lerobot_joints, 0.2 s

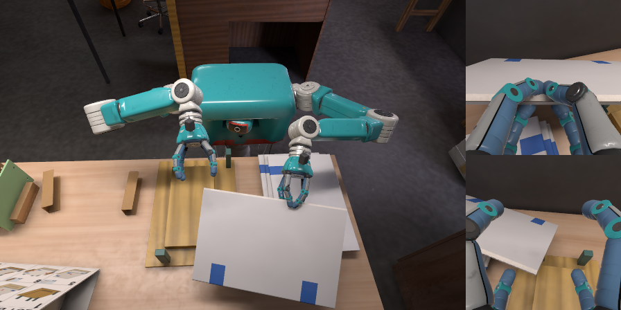R joints 112 63 -53 115 -113 91 25, 504 -158 370, 89 10 -45, -24 -73 -64, 102, tips 0 -58 123, 57 0 123, 0 57 123, -57 0 123. L joints 104 56 -62 113 -130 74 26, 568 93 300, 90 -24 -36, 6 -76 65, 14, tips 0 7 123, 7 0 123, 0 -20 120, -22 0 121. Torso joints 331. Base. Camera 854 -97 955, -57 5 -82, 6 100 2
{"right_j1.pos": 111.9, "right_j2.pos": 63.4, "right_j3.pos": -53.2, "right_j4.pos": 114.8, "right_j5.pos": -112.8, "right_j6.pos": 91.0, "right_j7.pos": 24.6, "right_grip.pos": 81, "right_thumb_x.pos": 0.0, "right_thumb_y.pos": -58.1, "right_thumb_z.pos": 123.3, "right_index_x.pos": 57.2, "right_index_y.pos": 0.0, "right_index_z.pos": 123.2, "right_middle_x.pos": 0.0, "right_middle_y.pos": 57.2, "right_middle_z.pos": 123.2, "right_ring_x.pos": -57.1, "right_ring_y.pos": 0.0, "right_ring_z.pos": 123.2, "left_j1.pos": 103.9, "left_j2.pos": 56.0, "left_j3.pos": -61.9, "left_j4.pos": 112.7, "left_j5.pos": -129.7, "left_j6.pos": 74.1, "left_j7.pos": 25.6, "left_grip.pos": 11, "left_thumb_x.pos": 0.0, "left_thumb_y.pos": 6.6, "left_thumb_z.pos": 123.0, "left_index_x.pos": 6.8, "left_index_y.pos": 0.0, "left_index_z.pos": 123.2, "left_middle_x.pos": 0.0, "left_middle_y.pos": -20.4, "left_middle_z.pos": 119.8, "left_ring_x.pos": -21.7, "left_ring_y.pos": 0.0, "left_ring_z.pos": 120.8, "t1.pos": 330.5, "forward.pos": 0.0, "left.pos": 0.0, "turn_left.pos": 0.0}

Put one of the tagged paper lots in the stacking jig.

{"right_j1.pos": 116.3, "right_j2.pos": 53.8, "right_j3.pos": -56.5, "right_j4.pos": 107.0, "right_j5.pos": -115.3, "right_j6.pos": 94.6, "right_j7.pos": 26.5, "right_grip.pos": 67, "right_thumb_x.pos": 0.0, "right_thumb_y.pos": -49.1, "right_thumb_z.pos": 123.3, "right_index_x.pos": 45.2, "right_index_y.pos": 0.0, "right_index_z.pos": 123.2, "right_middle_x.pos": 0.0, "right_middle_y.pos": 45.2, "right_middle_z.pos": 123.2, "right_ring_x.pos": -45.1, "right_ring_y.pos": 0.0, "right_ring_z.pos": 123.2, "left_j1.pos": 107.0, "left_j2.pos": 46.8, "left_j3.pos": -65.2, "left_j4.pos": 106.6, "left_j5.pos": -136.5, "left_j6.pos": 83.2, "left_j7.pos": 33.1, "left_grip.pos": 0, "left_thumb_x.pos": 1.0, "left_thumb_y.pos": -22.4, "left_thumb_z.pos": 95.9, "left_index_x.pos": -33.2, "left_index_y.pos": 3.0, "left_index_z.pos": 70.2, "left_middle_x.pos": 4.0, "left_middle_y.pos": 8.7, "left_middle_z.pos": 103.8, "left_ring_x.pos": 11.3, "left_ring_y.pos": 7.0, "left_ring_z.pos": 98.8, "t1.pos": 330.7, "forward.pos": 0.0, "left.pos": 0.0, "turn_left.pos": 0.0}
